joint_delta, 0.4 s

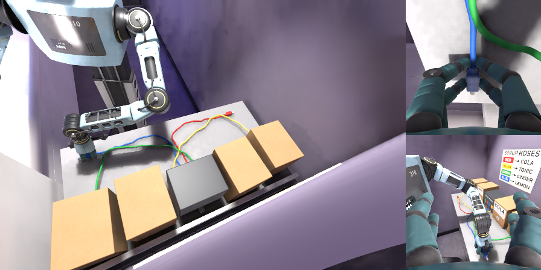R joints 16 35 18 123 -53 89 -127, 353 -167 1307, -4 100 -7, 100 4 -2, 112, tips 19 -66 131, 19 66 131, -19 66 131, -19 -66 131. L joints 57 20 -90 96 56 -75 -78, 397 -8 879, 5 -12 -99, 91 41 0, 4, tips 19 10 132, 19 -11 132, -19 -16 131, -19 15 131. Torso joints 812. Base. Camera 758 386 1689, -51 13 -85, 4 99 13

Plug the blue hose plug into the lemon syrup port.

R500500500502500499501500 L528639546680524441577496t500463472i500548454m500547460r500454459 B500500500
